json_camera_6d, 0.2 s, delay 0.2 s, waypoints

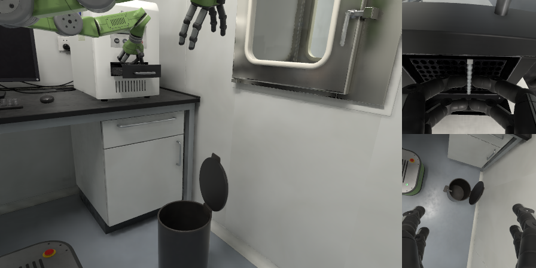R 8 -289 799, -10 73 68, 63 -48 61, 126, tips 18 -74 147, 18 74 147, -18 74 147, -18 -74 147. L -355 -325 1337, -35 70 63, -78 16 -61, 6, tips 18 11 131, 18 -11 131, -18 -9 131, -18 9 131. Camera 1071, 4 -95 -30
{"right": {"position": [0.008, -0.289, 0.799], "rotation": [-0.768, -0.491, 0.411, 0.633, -0.478, 0.609], "gripper": 0.126, "thumb": [0.018, -0.074, 0.147], "index": [0.018, 0.074, 0.147], "middle": [-0.018, 0.074, 0.147], "ring": [-0.018, -0.074, 0.147]}, "left": {"position": [-0.355, -0.325, 1.337], "rotation": [0.523, 0.700, -0.486, -0.776, 0.156, -0.611], "gripper": 0.006, "thumb": [0.018, 0.011, 0.131], "index": [0.018, -0.011, 0.131], "middle": [-0.018, -0.009, 0.131], "ring": [-0.018, 0.009, 0.131]}}

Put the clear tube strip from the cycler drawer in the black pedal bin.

{"right": {"position": [0.007, -0.290, 0.799], "rotation": [-0.768, -0.491, 0.412, 0.632, -0.478, 0.609], "gripper": 0.126, "thumb": [0.018, -0.074, 0.147], "index": [0.018, 0.074, 0.147], "middle": [-0.018, 0.074, 0.147], "ring": [-0.018, -0.074, 0.147]}, "left": {"position": [-0.355, -0.325, 1.337], "rotation": [0.525, 0.700, -0.484, -0.777, 0.162, -0.608], "gripper": 0.000, "thumb": [0.018, 0.001, 0.124], "index": [0.018, 0.004, 0.122], "middle": [-0.018, 0.006, 0.121], "ring": [-0.018, -0.005, 0.121]}}
